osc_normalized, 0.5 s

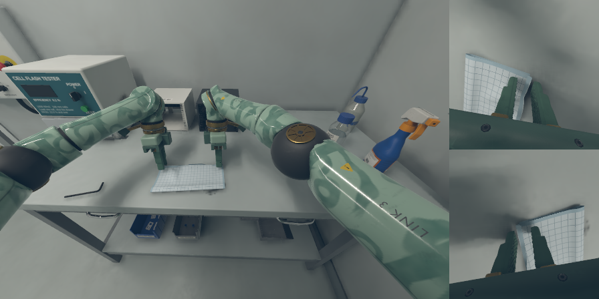R 568 35 923, -25 -3 -97, -96 -12 25, 22. L 549 234 924, -25 -3 -97, 96 11 -25, 22. Camera 185 3 1303, 76 2 -64, 3 -100 0

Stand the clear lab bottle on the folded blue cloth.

[0.017, -0.064, 0.230, -0.037, -0.050, 0.093, 0.61, -0.029, 0.015, 0.225, 0.000, 0.000, 0.000, 0.61]
